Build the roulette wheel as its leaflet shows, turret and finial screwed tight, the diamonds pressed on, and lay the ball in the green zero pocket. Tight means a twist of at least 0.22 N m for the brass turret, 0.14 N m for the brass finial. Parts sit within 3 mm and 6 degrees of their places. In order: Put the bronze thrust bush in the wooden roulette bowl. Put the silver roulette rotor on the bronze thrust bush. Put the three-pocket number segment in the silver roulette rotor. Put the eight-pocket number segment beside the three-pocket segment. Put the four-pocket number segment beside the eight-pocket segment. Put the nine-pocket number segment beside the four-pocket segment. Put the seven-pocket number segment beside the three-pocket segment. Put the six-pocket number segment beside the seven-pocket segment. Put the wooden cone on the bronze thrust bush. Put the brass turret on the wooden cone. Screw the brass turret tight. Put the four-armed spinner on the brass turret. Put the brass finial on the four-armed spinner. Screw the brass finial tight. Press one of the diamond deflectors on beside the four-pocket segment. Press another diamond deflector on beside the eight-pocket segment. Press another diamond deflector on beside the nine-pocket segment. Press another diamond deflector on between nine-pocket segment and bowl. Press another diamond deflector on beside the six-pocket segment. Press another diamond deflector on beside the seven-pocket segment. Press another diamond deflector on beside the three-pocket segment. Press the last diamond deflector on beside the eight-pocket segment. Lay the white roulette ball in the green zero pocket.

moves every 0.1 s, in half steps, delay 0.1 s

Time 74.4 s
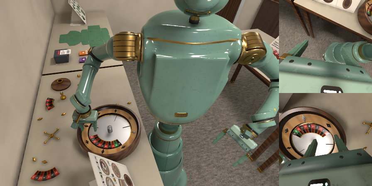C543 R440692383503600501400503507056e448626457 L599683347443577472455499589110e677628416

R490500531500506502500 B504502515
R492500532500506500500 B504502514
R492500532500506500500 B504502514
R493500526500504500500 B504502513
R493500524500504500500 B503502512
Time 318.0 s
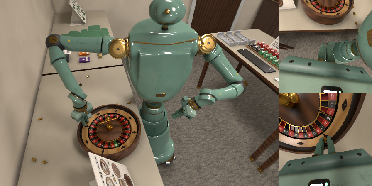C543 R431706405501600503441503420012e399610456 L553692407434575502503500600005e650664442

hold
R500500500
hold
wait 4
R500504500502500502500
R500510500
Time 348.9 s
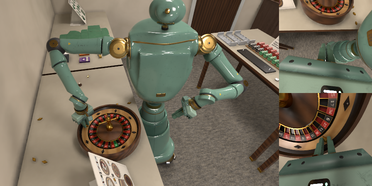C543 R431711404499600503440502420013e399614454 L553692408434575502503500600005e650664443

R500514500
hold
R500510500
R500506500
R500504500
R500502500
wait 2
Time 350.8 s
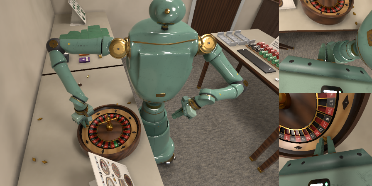C543 R431711404499600503437502422013e399614454 L553692407434575502503500600005e650664443

hold
hold
hold
hold
R502502500500502500514
R502502500500502500505
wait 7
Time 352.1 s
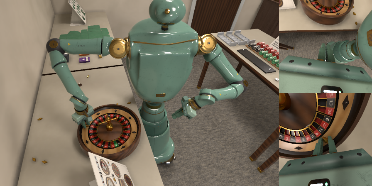C543 R431711404499600503437502423018e399614454 L553692407434575502503500600005e650664443

R500498500
R500494500
R498486500
R498482500
R500486502
hold
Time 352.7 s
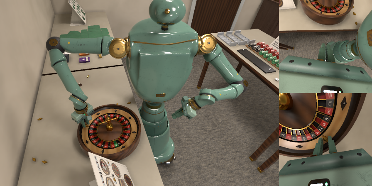C543 R431708404499600503437502423018e399613455 L553692407434575502503500600005e650664442

hold
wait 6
R500486500500502498506
R498472500500504498500
R488458505500506500500
R479454509500510500500
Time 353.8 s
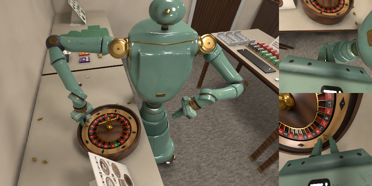C543 R431706404500600503436503423024e399610456 L553692407434575502503500600005e650664442

R477468509500520498500
R479486509500532498500
R477496509498538500500
R475498511498538500500
R471500510498538500500
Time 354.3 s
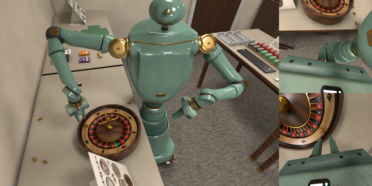C543 R425698406501600502420502440024e401601461 L553693407434575502503500600005e650664443

R465500512498540500500
R465500512498538498500e503486516
R465498514498538498500
R465498514498538500500
R465500516498538500500
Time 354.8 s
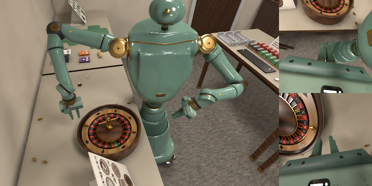C543 R415698409503600500404503472024e402597464 L553692407434575502503500600005e650664443

R465500514498538500500
R465500514500538500500
R465500514500538500500
R465500512498538500500
R463502512498538500500
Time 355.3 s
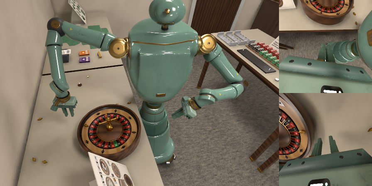C543 R406699413503600498400503505024e403593466 L553692407434575502503500600005e650664443

R463504512498538500500
R463504514498538500500e500500508
R463504514498538502500
R461506514498538502500
R461508514500536502500
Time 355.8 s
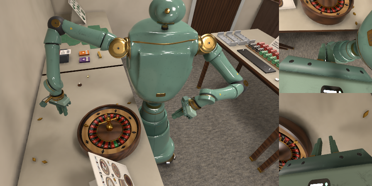C543 R394700417501600495410503543024e403592468 L553692407434575502503500600005e650664443

R461510514500538502500
R461508512498538502500
R461508512498538502500
R461508512498538502500
R463508512498538502500
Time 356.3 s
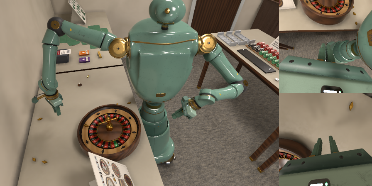C543 R383702421498600494431503572024e403593467 L553692407434575502503500600005e650664443

R463508514500538502500
R465508514500538502500
R467508512498538502500
R469506510498538502500
R469506510500536502500
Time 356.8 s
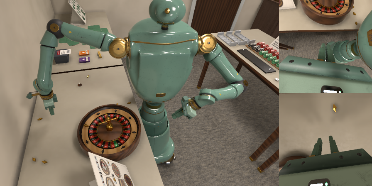C543 R374704424495600494458503591024e402595465 L553692407434575502503500600005e650664443

R457512512500528502500
R441520515500522502500
R435524514500518500500
R437524510500514500500
R448520503500508502500
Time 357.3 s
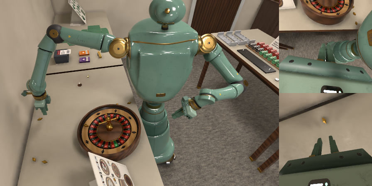C543 R360709429492600496486503599024e400602463 L553692407434575502503500600005e650664443

R460518498500504502500
R472514496
R482510497
R490504497
hold
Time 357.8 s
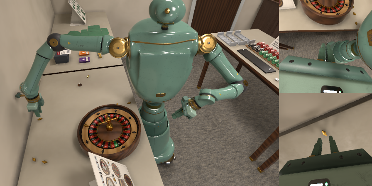C543 R350714429492600496491503600024e399611460 L553692407434575502503500600005e650664443

hold
hold
hold
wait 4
R500508500
R498516500
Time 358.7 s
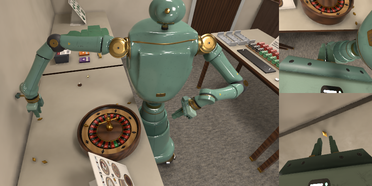C543 R349714428492600496490503599024e399611460 L553692407434575502503500600005e650664443

R498526498500498500500
R498532498
R498532500
R500526500
R500520500
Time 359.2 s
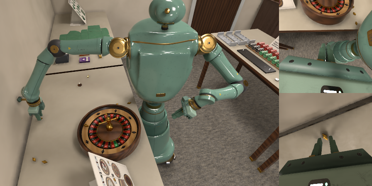C543 R349721428492600496489503599024e399617457 L553692407434575502503500600005e650664443

R500512500
hold
hold
R500500500
hold
hold
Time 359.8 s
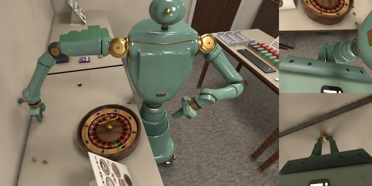C543 R349724428492600496489503599024e399620456 L553692407434575502503500600005e650664443

hold
hold
hold
hold
R500498502500500500476
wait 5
R504488500
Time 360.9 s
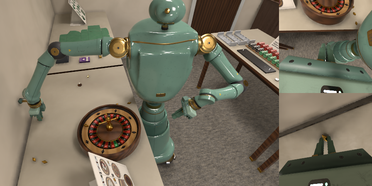C543 R349724428492600496489503599013e399620456 L553692407434575502503500600005e650664443

R510474501
R518452501
R526440497500498500500
R541444486500488498500
R556456475500476498500
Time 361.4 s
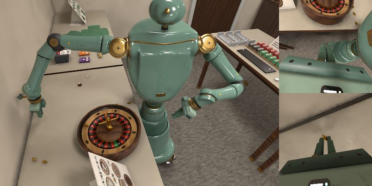C543 R353713427491600496488503599013e399610460 L553692407434575502503500600005e650664443

R566462466500470498500
R572462462500468498500e507464516
R574464462500468498500
R572466462500470500500
R562476465500468500500
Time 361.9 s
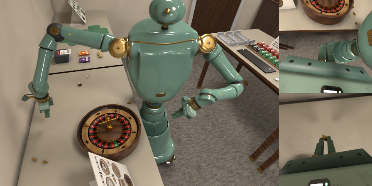C543 R372703417493600494461503592013e401599464 L553692407434575502503500600005e650664443

R554486467500466498500
R550494467500466498500
R552496467500466500500
R554496467500464500500
R556496465498464498500
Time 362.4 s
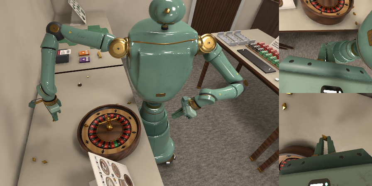C543 R385700408495600493436503577013e401597463 L553692407434575502503500600005e650664443

R554496465498464498500
R554496467500464500500
R554496469500464500500
R554496467500466500500
R552496467500466500500
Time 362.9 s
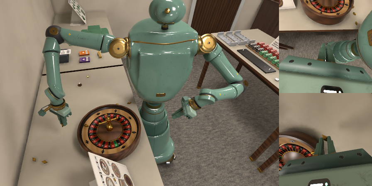C543 R402699398499600491412503548013e401601460 L553692407434575502503500600005e650664443

R552496467500464500500
R550496469500464500500
R548498469500466500500
R554500469500466498500
R562500467500468498500
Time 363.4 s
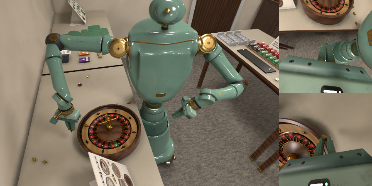C543 R416699388501600491402503517013e399608456 L553692407434575502503500600005e650664443

R566502468498468500500
R566504468498468500500
R556508473500472500500
R541512480500478500500
R525524489500488500500
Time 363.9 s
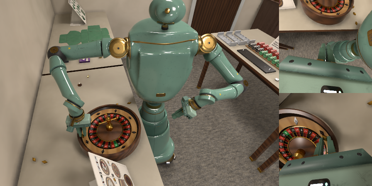C543 R433700380504600492401504489013e400622448 L553692407434575502503500600005e650664443

R512530497
R504528500
R500520500
R500510500
hold
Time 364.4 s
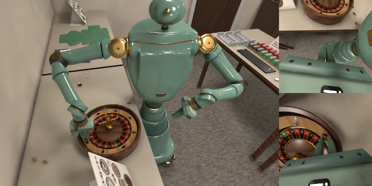C543 R435707379505600492401504485013e401629446 L553692407434575502503500600005e650664443

hold
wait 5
R500504502
R502510502498498502500
R502512502
R502510502
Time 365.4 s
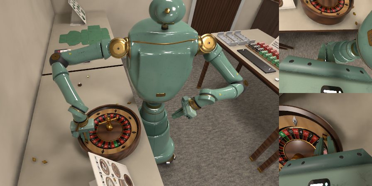C543 R435708379504600492401503485013e401629445 L553692407434575502503500600005e650664443

R500510500
R500508500
R500506502
R500508502
hold
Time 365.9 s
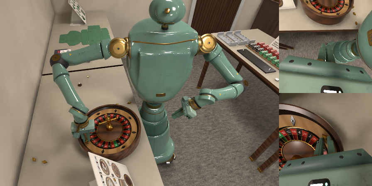C543 R435710379504600491401502485013e402630445 L553692407434575502503500600005e650664443

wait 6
R500504500
R500508500
R500512500
R500516500
hold
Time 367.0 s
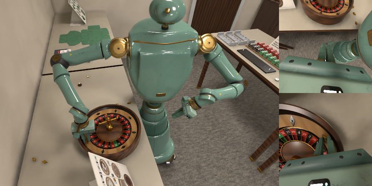C543 R435711379504600491401502484013e402631445 L553692408434575502503500600005e650664443

hold
R500512500
R500510500
R500508500
R500506500
R500504498502504500500
R500504498502506500500
hold
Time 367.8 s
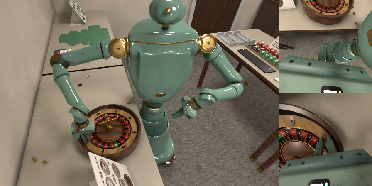C543 R435711379503600491401502485013e402631445 L553692407434575502503500600005e650664443

hold
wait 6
R500502500500500498500
hold
R500502500500500500500
hold
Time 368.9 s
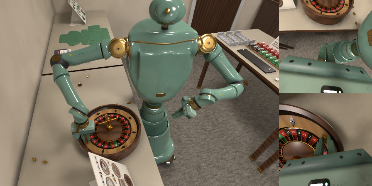C543 R435711379504600492401503486013e402631445 L553692407434575502503500600005e650664443

hold
R500502500500500500514
R500502500500500500504
hold
hold
hold
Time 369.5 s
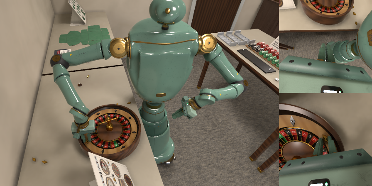C543 R435711379504600492401503485016e402631445 L553692407434575502503500600005e650664443

hold
R498500500
R498498500
R498494500
R498488500
R500482500
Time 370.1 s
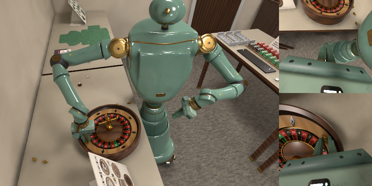C543 R435710379504600492401503486017e402631445 L553692407434575502503500600005e650664443

R502474500
R502464500
R500454500
R500460500
R500480502
